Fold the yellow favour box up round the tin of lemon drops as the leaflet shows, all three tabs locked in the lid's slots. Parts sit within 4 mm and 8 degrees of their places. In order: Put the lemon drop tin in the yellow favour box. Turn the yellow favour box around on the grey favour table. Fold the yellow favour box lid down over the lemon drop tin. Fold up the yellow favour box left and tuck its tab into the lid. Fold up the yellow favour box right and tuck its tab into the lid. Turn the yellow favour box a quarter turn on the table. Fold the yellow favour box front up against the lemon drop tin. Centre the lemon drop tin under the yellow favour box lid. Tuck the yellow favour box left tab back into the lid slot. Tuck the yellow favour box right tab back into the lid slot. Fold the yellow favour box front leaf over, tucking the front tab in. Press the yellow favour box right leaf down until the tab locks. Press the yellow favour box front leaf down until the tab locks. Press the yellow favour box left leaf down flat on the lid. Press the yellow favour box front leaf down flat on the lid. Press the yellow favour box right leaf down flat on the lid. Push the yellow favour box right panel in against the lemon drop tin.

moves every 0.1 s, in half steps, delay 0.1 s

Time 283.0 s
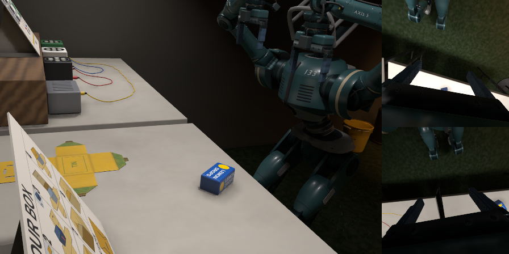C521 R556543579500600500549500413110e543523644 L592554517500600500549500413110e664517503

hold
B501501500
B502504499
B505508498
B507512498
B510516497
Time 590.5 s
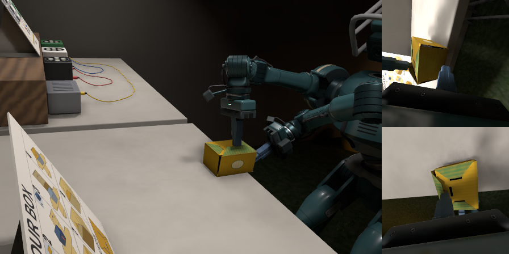C521 R540599478509598481460521589000e560562558 L555617492422553466548585522000e610552446

R500502500501500501500
R499502501503500503500
R499502501
R496502502504500501500
R496504504504500501500
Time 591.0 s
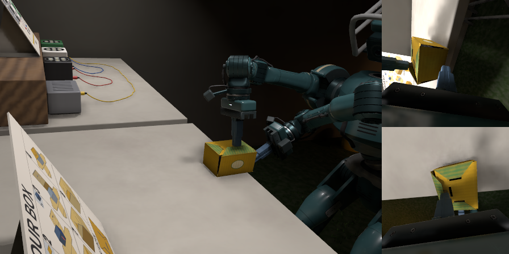C521 R540599478508598482459520589000e560561557 L555617492422553466548585522000e610552446

R497502503503500503500
R498502506503500503500
R498502506504500501500
R499502504504500501500
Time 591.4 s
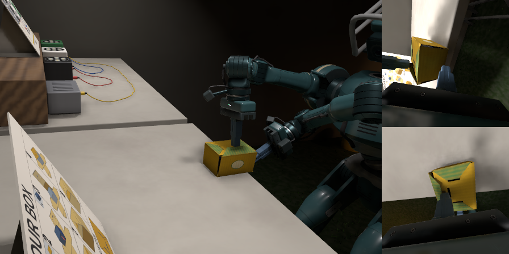C521 R539600479507599485459517590000e560561557 L555617492422553466548585522000e610552446

R500502503
R500502503501500501500
hold
hold
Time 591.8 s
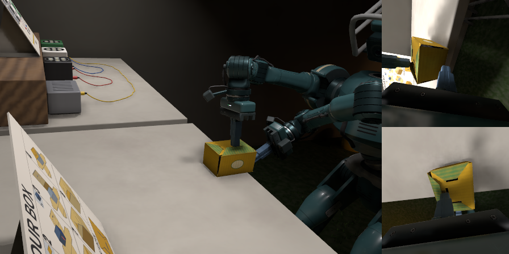C521 R539600480506599486459515590000e561561557 L555617492422553466548585522000e610552446

hold
R500500500503500500500
R500500500506500502500
R500500500509500505500
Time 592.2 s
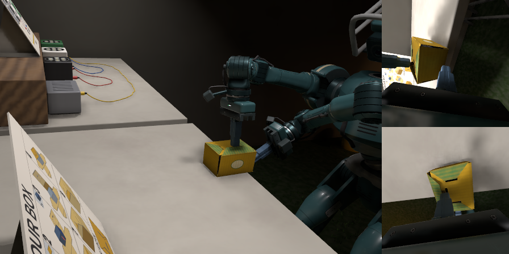C521 R539600480506599488459513590000e561561556 L555617492422553466548585522000e610552446

R500500500513500506500
R500500500517500507500
R501500499519500509500
R500500500520500510500
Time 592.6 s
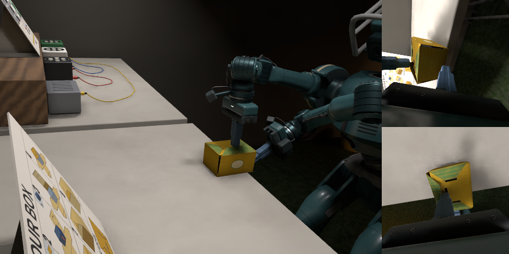C521 R539600480501600498459502591000e563559552 L555617492422553466548585522000e610552446

R500498500523500510500e523482459
R499498501523500510500
R497498503519500509500
R496500504513500506500
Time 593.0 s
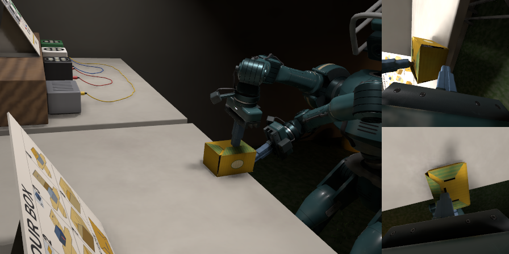C521 R539600480493599515459484590000e568556542 L555617492422553466548585522000e610551446

R496500504507500504500
R499502504
R499502504501500501500
hold
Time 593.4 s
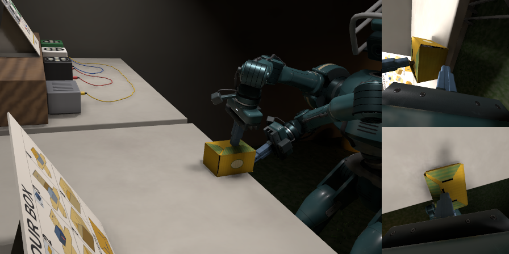C521 R538600481491598518460480589000e568556541 L555617492422553466548585522000e610551446

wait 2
R499500501
R500502503
R499504504
R497504503503500500500
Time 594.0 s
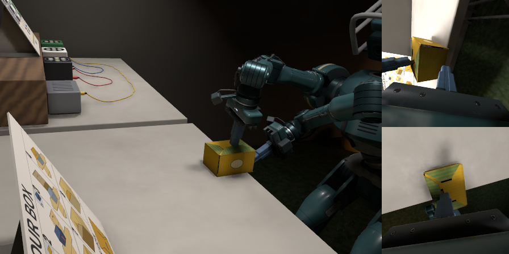C521 R538600482491598519460479589000e568556542 L555617492422553466548585522000e610551446

R497506503
R499508501
R499508501501500501500
hold
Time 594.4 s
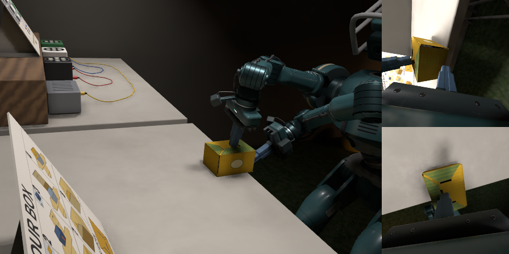C521 R538601482491598520460478589000e568556541 L555617492422553466548585522000e610551446

R499504499501500501500
R499506499501500501500
hold
R500504500501500501500
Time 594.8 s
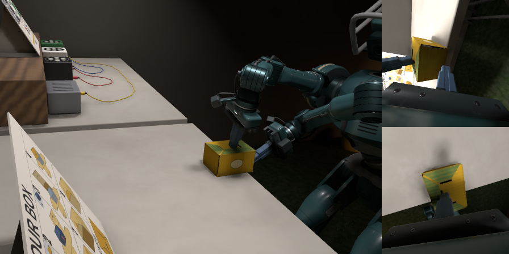C521 R538602482490597521460477589000e568557541 L555617492422553466548585522000e610551446

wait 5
R500504500
hold
hold
R501506499
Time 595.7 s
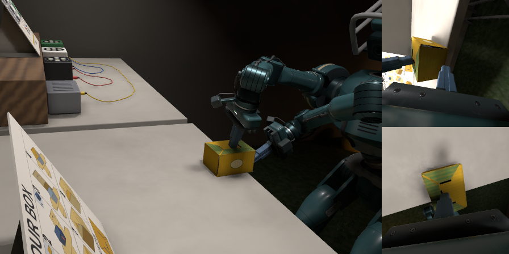C521 R538602482490597522460476589000e568557541 L555617492422553466548585522000e610551446

hold
R500506497
hold
hold
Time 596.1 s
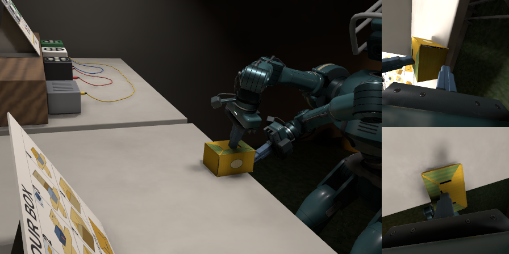C521 R538602482490597522460476589000e568557541 L555617492422553466548585522000e610551446

hold
R503504497
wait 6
R503502497
R503498497
R501492499497500497500
R500488500493500496500
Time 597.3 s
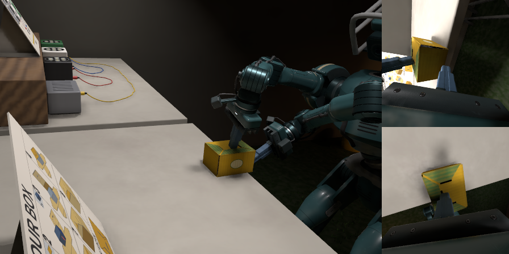C521 R538602482490597521460477589000e568557541 L555617492422553466548585522000e610551446

R497482500491500495500
R497482500488500495500
R497486500490500496500
R496492502493500496500
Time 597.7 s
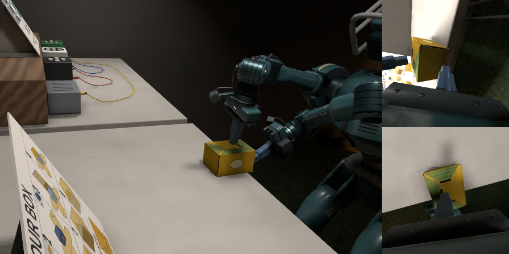C521 R538598482493599515460484590000e567556543 L555617492422553466548585522000e610551446

hold
R500498500499500499500
R500500500
hold
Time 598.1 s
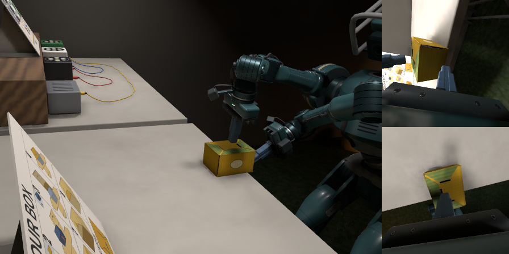C521 R537598482494599513459486590000e567555544 L555617492422553466548585522000e610551446

hold
R499500499497500500500
R493500499493500502500
R483502498489500504500
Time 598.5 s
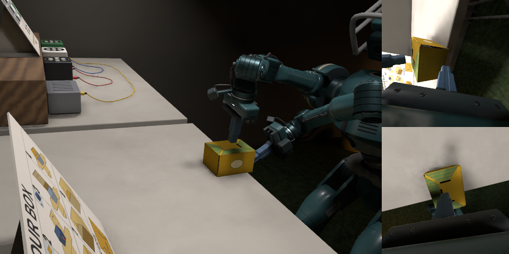C521 R537598482494599510459488591000e566556546 L555617492422553466548585522000e610551446

R477502496486500504500
R471500493480498504500
R470500492478498507500
R468506493482500511500e489500530
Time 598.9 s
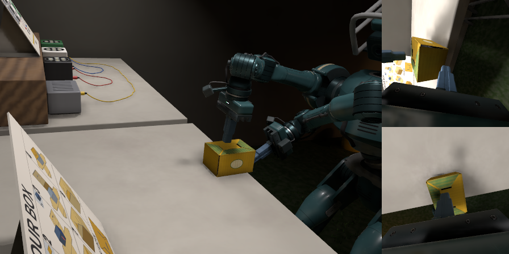C521 R532598481491600500459497591000e564556549 L555617492422553466548585522000e610551446

R471512493488500516500
R481512494492500515500
R490512499494500510500
R496510502496500507500
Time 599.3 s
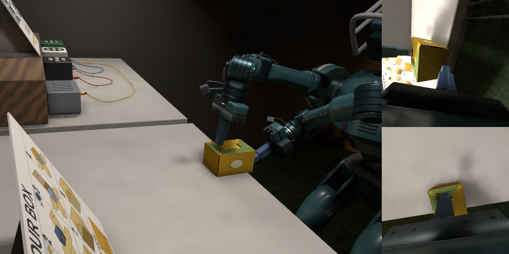C521 R527600480482598491459500591000e562557554 L555617492422553466548585522000e610551446

R499508501
hold
R499504499
R500504497
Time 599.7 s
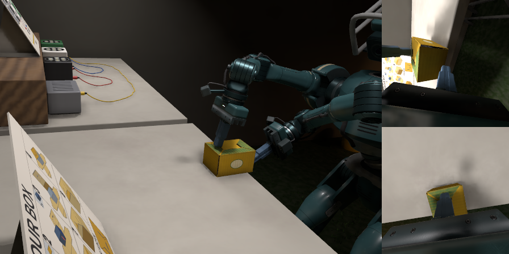C521 R527601480479597490459500591000e561557556 L555617492422553466548585522000e610551446

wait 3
R500502500
hold
R500504500
hold
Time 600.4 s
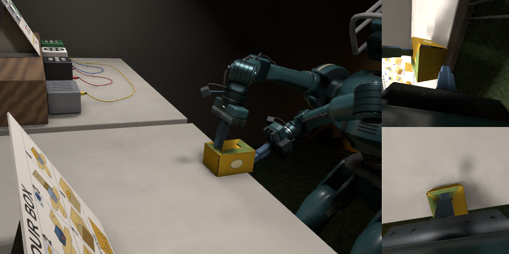C521 R527602479479597490459500591000e561558556 L555617492422553466548585522000e610551446

R499506501
hold
hold
hold
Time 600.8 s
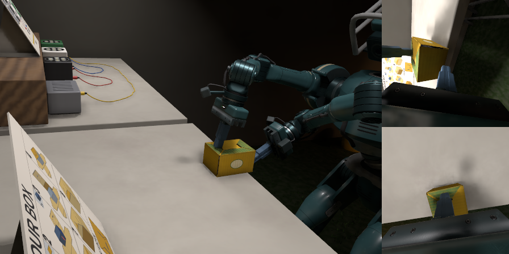C521 R527602480479597490459500591000e561558556 L555617492422553466548585522000e610551446

R500502500
hold
R500498500
R499496501
R499492501
R499490501
R499486501501500496500
R500484503502500494500
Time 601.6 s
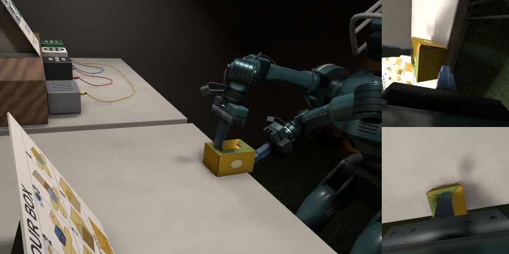C521 R527600480480597490459500591000e562557555 L555617492422553466548585522000e610551446

R500484506502500494500
R499488504504500496500
R497492503503500497500
R499494501
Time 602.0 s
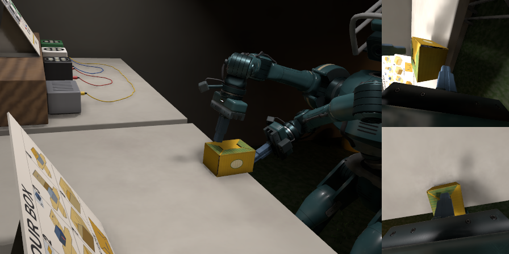C521 R526598481483598492459500591000e562556554 L555617492422553466548585522000e610551446

R499496501
hold
hold
R501500499
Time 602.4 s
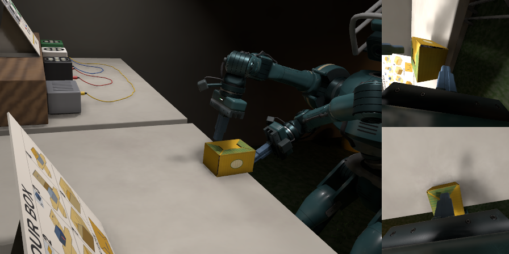C521 R526597481484598493459500591000e562556554 L555617492422553466548585522000e610551446

R504500498
R513502498
R520502499499500501500
R525504496497500503500
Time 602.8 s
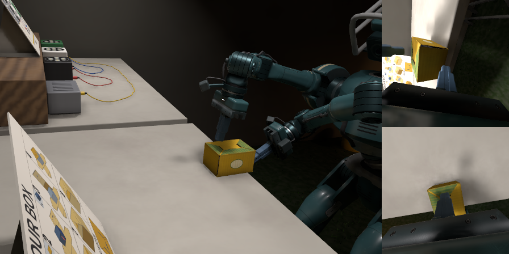C521 R528597480484598493459500591000e562556554 L555617492422553466548585522000e610551446

R527504494497500503500
R528506493499500504500
R526506491
R525508493499500501500
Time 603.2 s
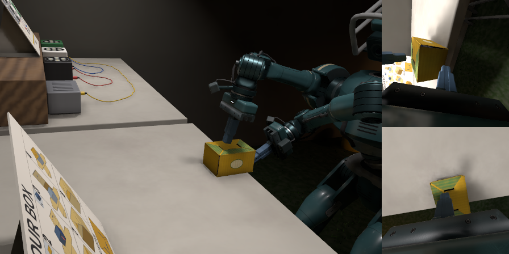C521 R533598479481598491459500591000e562556556 L555617492422553466548585522000e610551446

R524510494499500501500
R515512498e499498504
R508512499
R503510500
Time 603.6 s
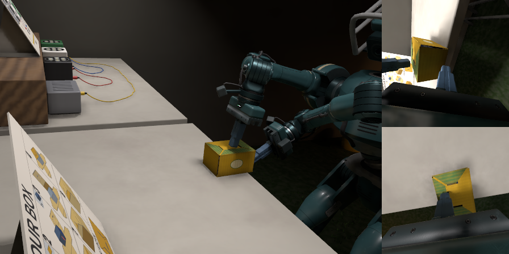C521 R538600478480597491459500591000e561556557 L555617492422553466548585522000e610551446

R501508501
R500506500
R500506500
R500506500
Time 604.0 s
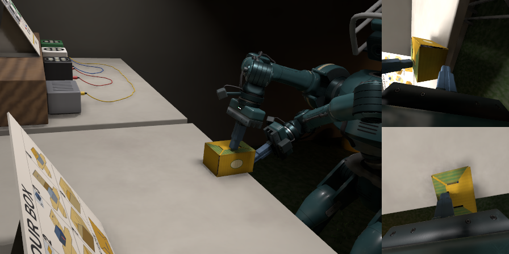C521 R538602478480597491459500591000e561557557 L555617492422553466548585522000e610551446

R501504501
R501506501
R501508501
R500508500
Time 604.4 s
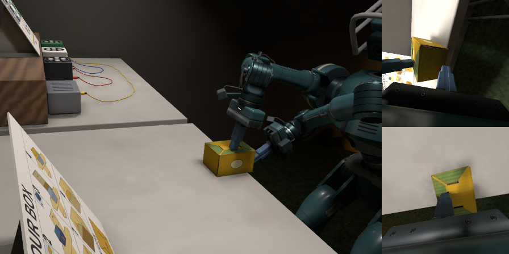C521 R538602478479597490459500591000e561557557 L555617492422553466548585522000e610551446

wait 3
R500506500
R500502500
R500498500
R500494500
R501488501
R502484504
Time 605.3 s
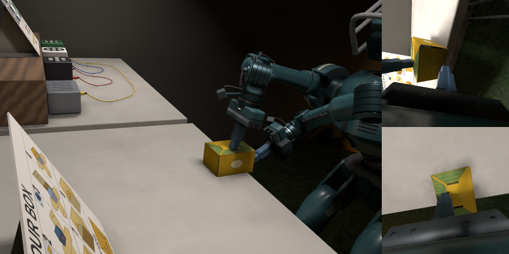C521 R538602478480598491459500591000e561557557 L555617492422553466548585522000e610551446

R501482508
R501482511501500499500
R502486510
R502492507
